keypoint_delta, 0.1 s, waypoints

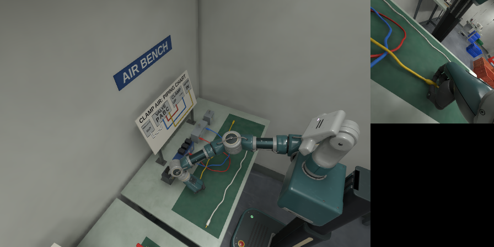R -3 1083 472, 2 100 3, 90 0 -44, 0, tips 18 37 105, 18 58 107, 6 45 63, -10 42 56, -22 41 51. Base. Camera 1081, -5 74 67, 100 7 0

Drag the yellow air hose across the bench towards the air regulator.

R500502500494500502502500498t500505498i501495498m500500500r500500500l501499501 B500500500
